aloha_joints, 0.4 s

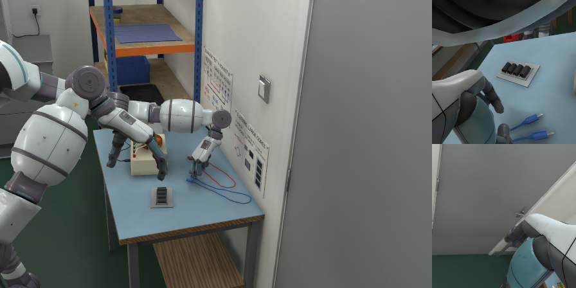R joints 79 32 -41 115 48 -113 53, 656 -111 1303, 0 0 -100, 100 0 0, 119, tips 21 -14 152, 30 130 154, 6 130 154. L joints 55 44 -25 46 75 -107 -115, 642 585 863, -6 9 -99, 26 96 7, 11, tips 24 -36 133, 26 -80 136, 9 -55 93. Torso joints 555. Base. Camera 1094 -1122 1974, -19 86 -48, 97 24 4
[0.953, 0.763, -0.435, 0.803, 1.316, -1.864, -2.003, 0.09, 0.024, -0.036, 0.133, 0.026, -0.080, 0.136, 0.009, -0.055, 0.093, 1.371, 0.561, -0.716, 2.016, 0.843, -1.977, 0.922, 1.00, 0.021, -0.014, 0.152, 0.030, 0.130, 0.154, 0.006, 0.130, 0.154, 0.555, 0.000, 0.000, 0.000]

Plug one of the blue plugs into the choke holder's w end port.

[0.962, 0.735, -0.491, 0.721, 1.261, -1.894, -1.950, 0.10, 0.024, -0.036, 0.133, 0.026, -0.080, 0.135, 0.009, -0.055, 0.093, 1.371, 0.562, -0.716, 2.014, 0.842, -1.976, 0.921, 1.00, 0.021, -0.013, 0.152, 0.030, 0.130, 0.154, 0.006, 0.130, 0.155, 0.554, 0.000, 0.000, 0.000]
